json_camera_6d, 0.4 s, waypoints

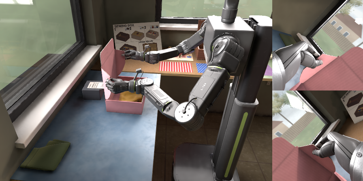R -87 -232 1385, -91 22 -35, -41 -48 78, 0, tips 14 32 105, 18 44 106, 4 44 105, -11 43 103, -23 45 91. L -142 -53 1097, -73 -35 59, 69 -38 62, 0, tips 13 -31 104, 17 -43 105, 4 -44 104, -11 -42 103, -23 -44 92. Base. Camera 753, -1 -85 -52
{"right": {"position": [-0.087, -0.232, 1.385], "rotation": [-0.008, -0.849, -0.528, -0.412, -0.479, 0.775], "gripper": 0.000, "thumb": [0.014, 0.032, 0.105], "index": [0.018, 0.044, 0.106], "middle": [0.004, 0.044, 0.105], "ring": [-0.011, 0.043, 0.103], "little": [-0.023, 0.045, 0.091]}, "left": {"position": [-0.142, -0.053, 1.097], "rotation": [-0.004, -0.855, -0.519, 0.686, -0.380, 0.620], "gripper": 0.000, "thumb": [0.013, -0.031, 0.104], "index": [0.017, -0.043, 0.105], "middle": [0.004, -0.044, 0.104], "ring": [-0.011, -0.042, 0.103], "little": [-0.023, -0.044, 0.092]}, "base": [0.000, 0.000, 0.000]}

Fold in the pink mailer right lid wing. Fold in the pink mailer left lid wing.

{"right": {"position": [-0.085, -0.227, 1.378], "rotation": [-0.009, -0.850, -0.527, -0.360, -0.489, 0.795], "gripper": 0.001, "thumb": [0.013, 0.038, 0.103], "index": [0.017, 0.041, 0.105], "middle": [0.004, 0.041, 0.104], "ring": [-0.011, 0.040, 0.101], "little": [-0.023, 0.045, 0.091]}, "left": {"position": [-0.138, -0.057, 1.104], "rotation": [-0.005, -0.850, -0.527, 0.647, -0.404, 0.647], "gripper": 0.000, "thumb": [0.012, -0.037, 0.103], "index": [0.017, -0.038, 0.104], "middle": [0.004, -0.044, 0.104], "ring": [-0.010, -0.038, 0.101], "little": [-0.023, -0.043, 0.092]}, "base": [0.000, 0.000, 0.000]}
